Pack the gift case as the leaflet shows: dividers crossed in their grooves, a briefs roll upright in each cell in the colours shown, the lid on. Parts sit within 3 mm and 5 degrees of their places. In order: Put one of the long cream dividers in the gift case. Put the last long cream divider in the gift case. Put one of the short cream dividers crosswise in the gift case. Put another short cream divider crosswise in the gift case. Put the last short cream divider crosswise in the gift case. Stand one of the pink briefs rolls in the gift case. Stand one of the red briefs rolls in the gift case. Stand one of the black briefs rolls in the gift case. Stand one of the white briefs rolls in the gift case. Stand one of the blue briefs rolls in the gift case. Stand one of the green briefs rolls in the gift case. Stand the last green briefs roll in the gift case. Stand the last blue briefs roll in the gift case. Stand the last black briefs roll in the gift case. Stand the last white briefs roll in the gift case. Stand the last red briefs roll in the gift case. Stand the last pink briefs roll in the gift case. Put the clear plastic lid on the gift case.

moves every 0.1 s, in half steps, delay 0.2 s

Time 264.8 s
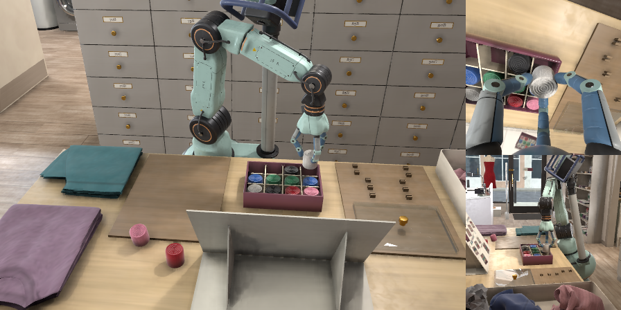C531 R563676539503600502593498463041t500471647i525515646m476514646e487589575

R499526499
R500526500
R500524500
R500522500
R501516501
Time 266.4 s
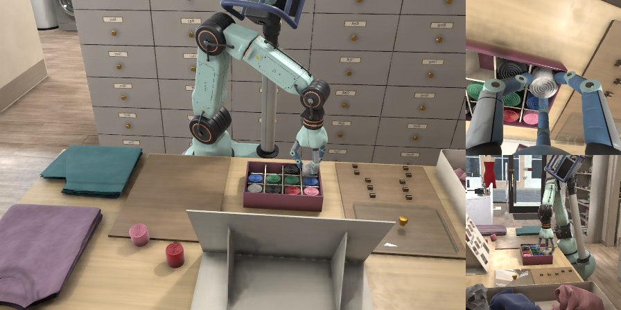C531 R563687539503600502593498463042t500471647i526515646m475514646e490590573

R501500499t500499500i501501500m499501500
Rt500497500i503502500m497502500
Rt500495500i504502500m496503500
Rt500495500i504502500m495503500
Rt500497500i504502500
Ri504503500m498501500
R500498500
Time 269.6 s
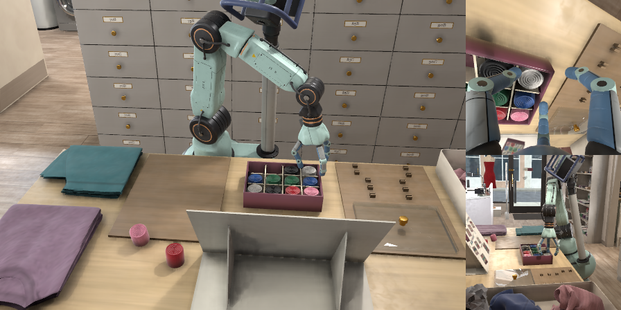C531 R568687540515599495594484471080t500452647i542524647m458524647e486589575

R504500499t500499500
hold
hold
R501502499
hold
R501500499
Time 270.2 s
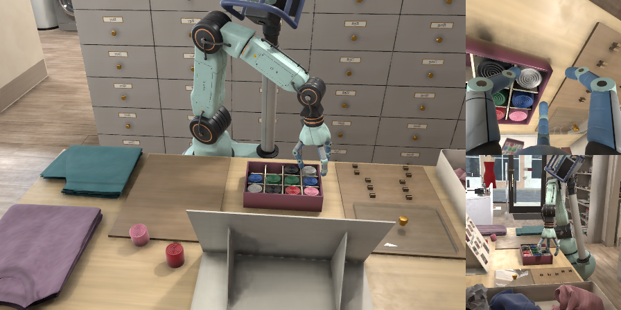C531 R569687540515599495594485471081t500451647i542524647m458524647e487589575

Rt500501500
R501502499
hold
hold
R500500500
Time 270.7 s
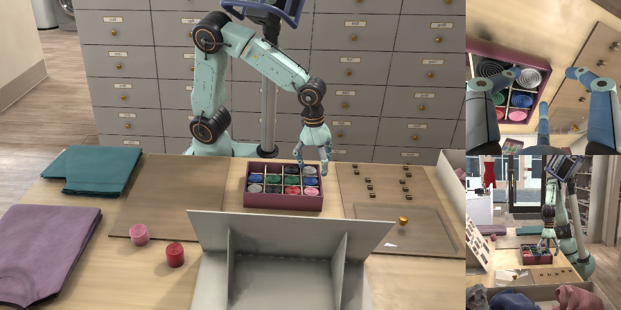C531 R569687540515599495594485471081t500451647i542524647m458524647e488589575

hold
hold
R501500499
hold
R501500499
hold
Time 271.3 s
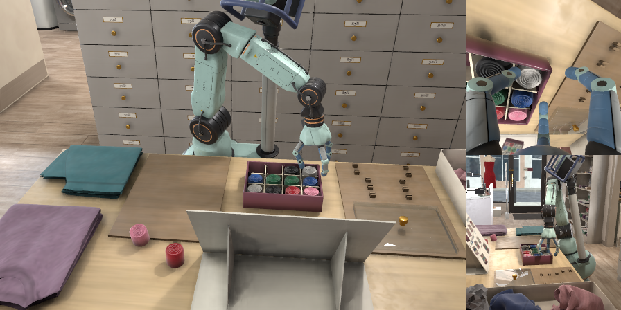C531 R569687540515599495594484471081t500451647i542524647m458524647e488589575

hold
R500494500
R500488500
R501476501
R500468500
R491472494
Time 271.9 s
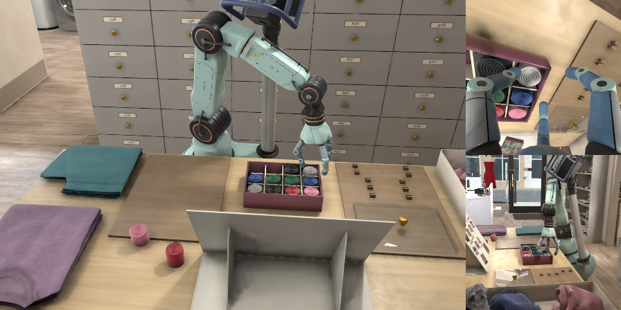C531 R570684540515599495594484471081t500451647i542524647m458524647e487589575

R480480489
R464482482
R450482477500498503500
R435486470501496504500
R423488464501496504500t500501500i499499500m501499500
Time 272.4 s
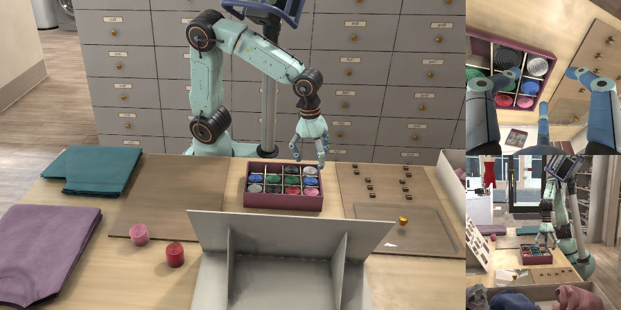C531 R562678536515599496595485471081t500451647i542524647m458524647e481588578

R412490462501496504500i499500500m500499500
R405492460500494506500m501499500
R406494459500494506500t500505499i494497499m506497499
R407496457500494508500t500503500i498499500m502499500
R407496457500494508500t500504500i495497500m504498500
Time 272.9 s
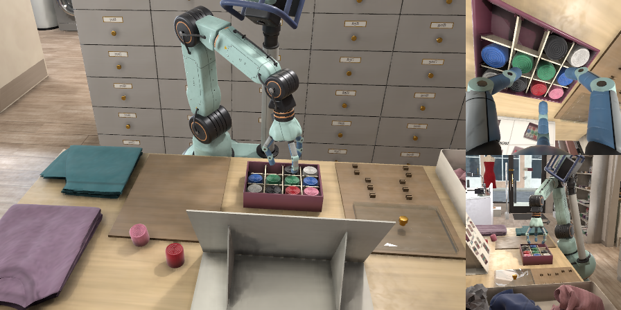C531 R536675524511599498597488477074t500454646i539523646m461522646e472587586

R407496457500494508500t500500501i499499500m501500500
R406496459500494508500t500501500i501500500m500500501
R407498457500494508500t500501500i499499500m501499500
R410500455500494508500i501500500m500499500
R410500452500494508500i499500500m501499500
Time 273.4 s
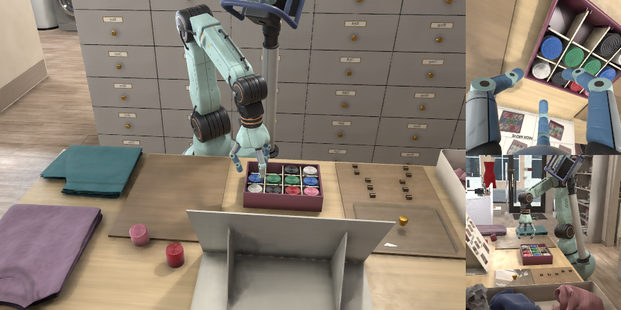C531 R513674514506600499598494482071t500456647i538522647m462522647e474586590

R410498449500494506500t500501500
R412500448500496506500
R414500445499496507500
R417500439499496507500
R418500435
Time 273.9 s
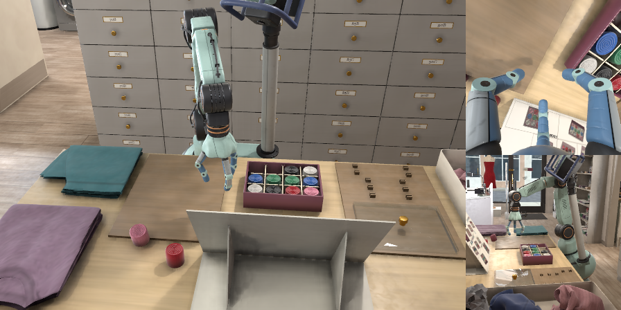C531 R486674499502600500599498487069t500457647i537522647m463521647e478587584

R421504429
R430504423
R442504419
R458504412
R473506404
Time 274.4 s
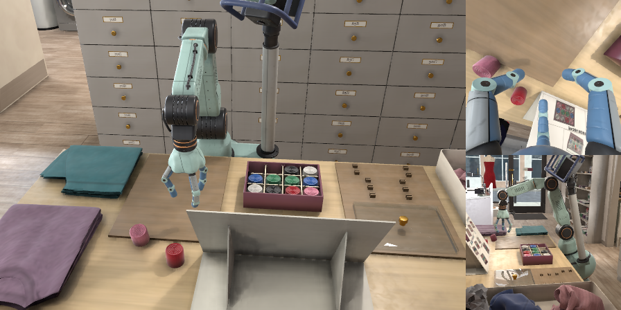C531 R468674481501600500599499488069t500457647i537522647m463521647e477592565

R482508398
R486512403
R490524421
R495536439
R498548467
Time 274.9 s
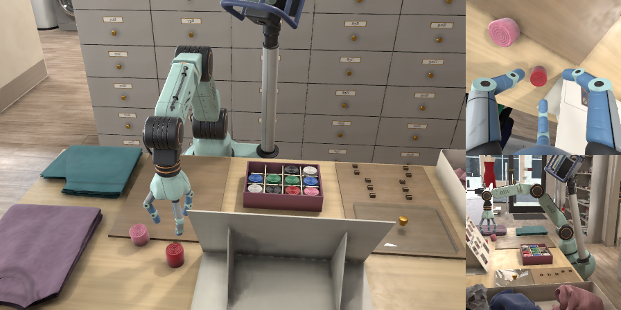C531 R463677456500600501599500488069t500457647i537522647m463521647e474606542

R500554492
R501550501
R501542499
R501532499
R500522500
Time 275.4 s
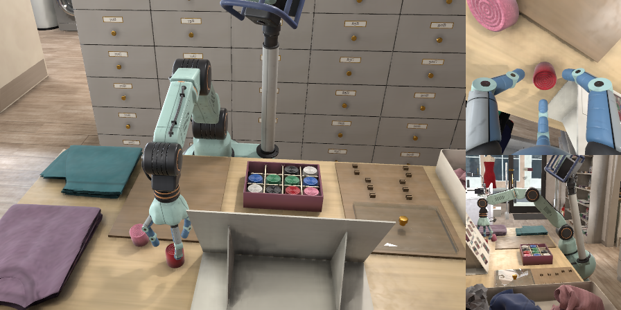C531 R463691452500600500599500488069t500457647i537522647m463521647e473610537

R501512501
hold
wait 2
Rt500505500i496497500m505498500
hold
Rt500505500i496497500m505498500
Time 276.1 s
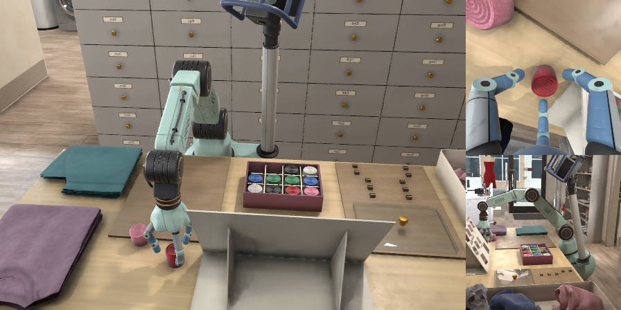C531 R463693452500600500599500488069t500457647i537522647m463521647e473611536

Rt500505500i496497500m505497500
Rt500505500i496498500m504497500
Rt500505500i495498500m504497500
Rt500505500i495498500m505497500
Rt500505500i496498500m505497500
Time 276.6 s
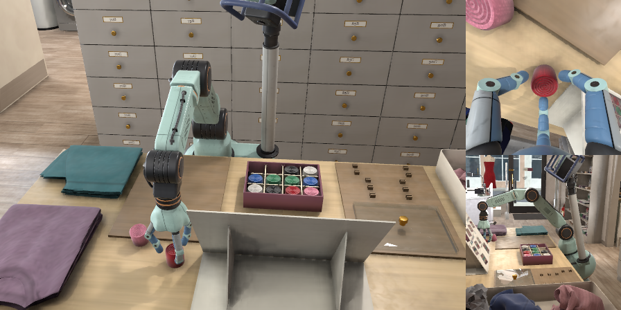C531 R463693452500600500599500488052t500467647i530517647m471517647e473611536

Rt500505500i496497500m505497500
Rt500505500i496497500m502499500
Rt500502499i497498499m504498499
Rt500505498i493496497m508495497
Rt500509496i489493495m512493495
Ri489494496
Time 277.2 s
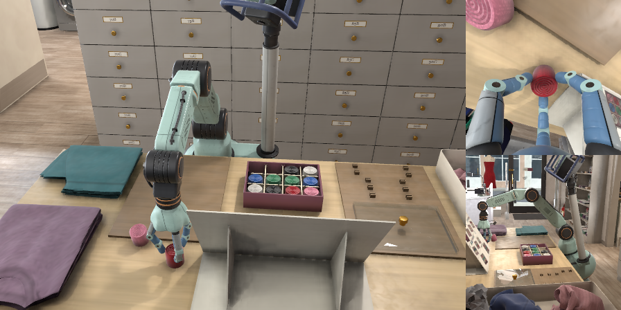C531 R463693452500600500599500488044t500471647i527515647m474515647e473611537

hold
hold
R500488500
R500472500
R499454499
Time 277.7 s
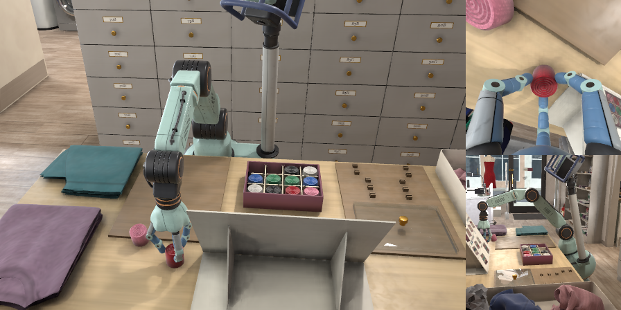C531 R463693452500600500599500488042t500472646i526515646m475514647e473611537

R497442500
R499430507
R503426520
R513440549
R521462579
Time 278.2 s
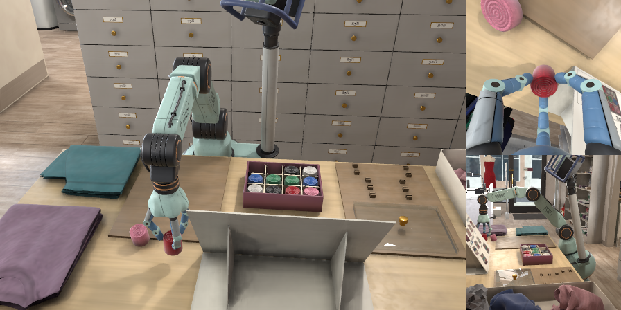C531 R463678453500600499599500488042t500472646i526515646m475514647e474607541

R524480596
R526490603
R535496598503502500500
R547498590503506500500
R556500585503512500500
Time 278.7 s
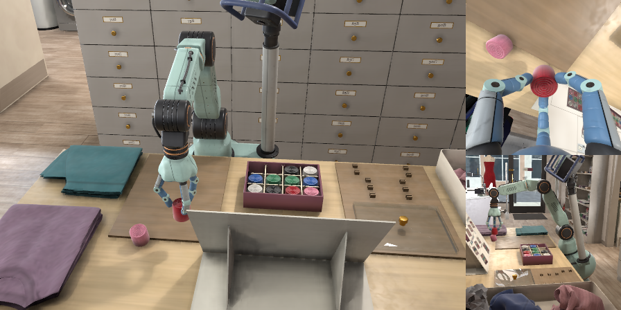C531 R469670476500600499599500487042t500472646i526515646m475514647e477592565

R562500583501518499500
R565500580501522499500
R566500575501524499500
R570498571501524499500
R575496570501524499500
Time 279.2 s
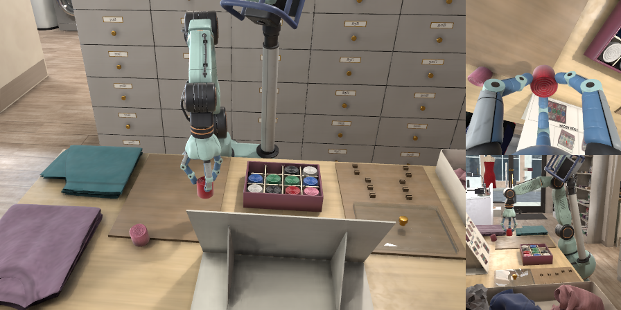C531 R485670499500600499596500473042t500472646i526515646m475514647e478586586

R576496568501526499500
R576496568501526499500
R579496568501524499500
R582498565503522497500
R579504563503518497500
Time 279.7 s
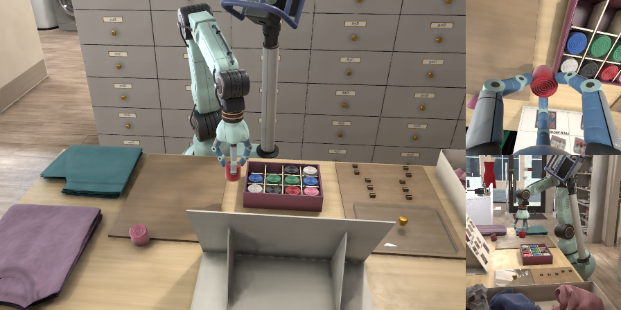C531 R507669520499600499586500449042t500472646i526515646m475514647e470586597

R573506560501512499500
R567506554501506499500
R559508549
R552512542
R544516538i489495496m511492495
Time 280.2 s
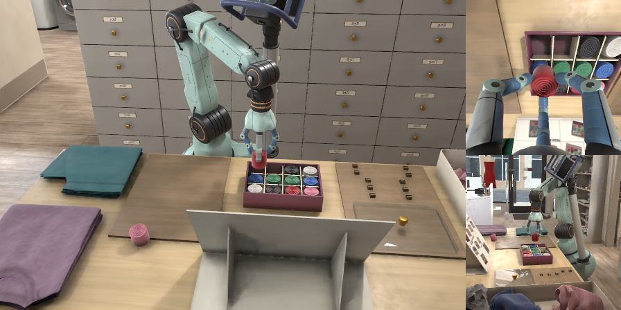C531 R525670535499600499581500441042t500472646i526515646m475514647e464587593

R534522528
R524526518
R513524510
R504522501
R501524499
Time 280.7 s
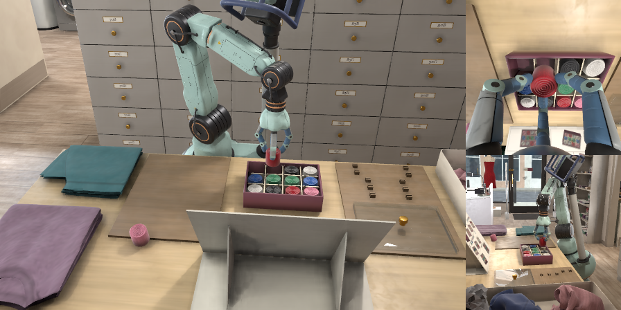C531 R534676543500600500581500441042t500472646i525515646m475514646e466587589

R501526499
R500524500
R500522500
R500522500t500508498m512494496
R500520500
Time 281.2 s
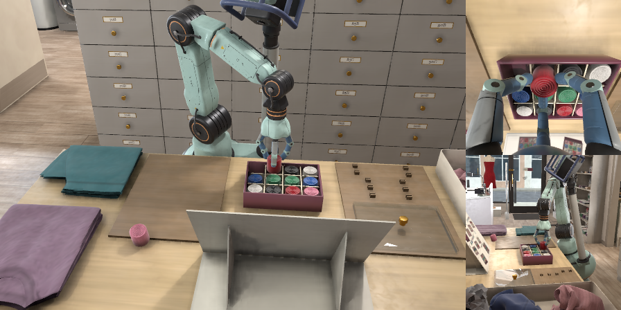C531 R534682543500600500581500441042t500472646i525515646m475514646e468587588

R500516500
R500512500
R500508500
R500506500
hold
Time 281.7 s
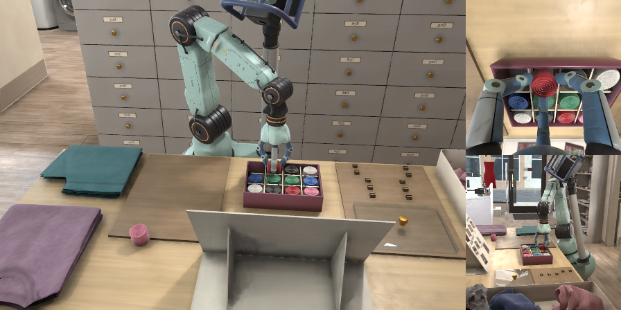C531 R534687543500600500581500441042t500472646i525515646m475514647e470587586

hold
hold
R501500499
R503500497
hold
Rt500506498i492496498m509495497
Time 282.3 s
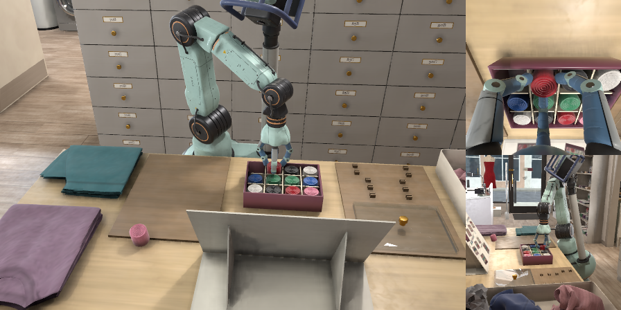C531 R535688542500600500581500441042t500472646i525515646m475514647e470587586

Rt500502499i497499499m503498499
Rt500499500i501501500m499501500
Rt500497500i503502500m497502500
Rt500495500i504502500m496502500
Rt500494500i505502500m496503500
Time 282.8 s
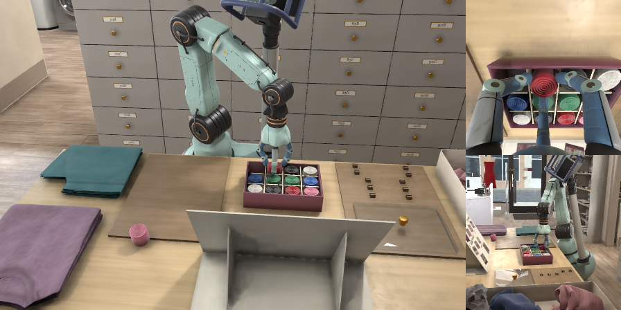C531 R535688542500600500581500441046t500470647i527516646m473515647e470587586

Rt500496500i502501500m497502500
hold
R501498501
R501494501
R499488501t500494500i505503500m495503500
R499482501t500493500i506503500m494503500
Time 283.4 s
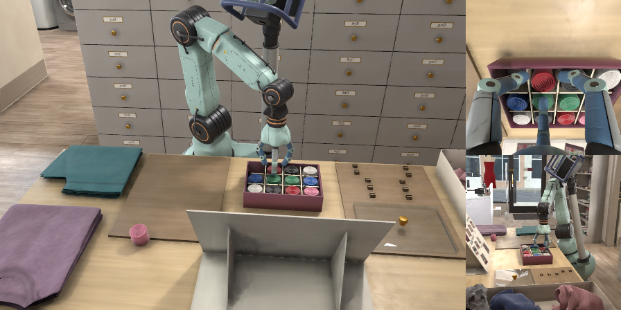C531 R535687542500600500581500441055t500465647i530518646m469518647e470587586

R500480500
R501488499
hold
hold
R500496500
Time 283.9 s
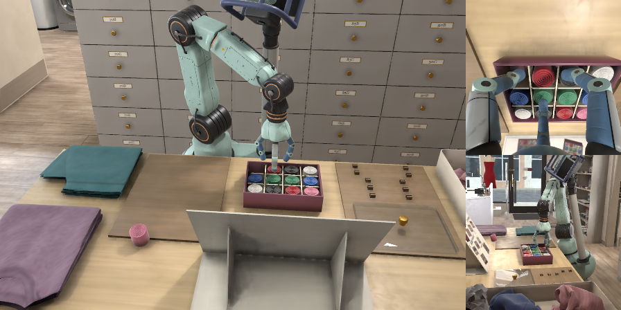C531 R535684542500600500581500441068t500458647i536521646m464521647e468587587

R500492500
R500486500
R499480499
R490480493
R480484486
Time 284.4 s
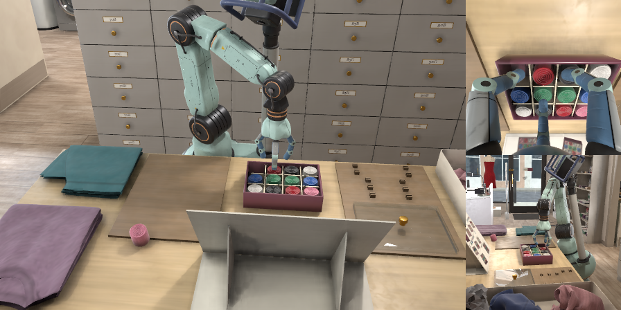C531 R535681542500600500581500441068t500458647i536521646m464521647e467587588

R469488475
R456488465503502500500
R443488456504502501500
R434490447504502501500
R427492440506502500500
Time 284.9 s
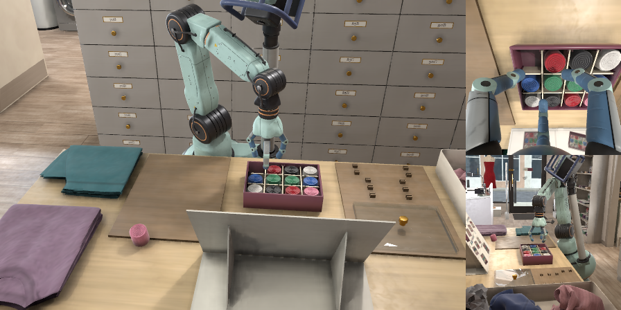C531 R525677535501600502580501440068t500458647i536521646m464521647e467587592

R424494437507502501500
R420496436506504503500
R420496436506504503500
R418494435507502501500
R420494436507502501500
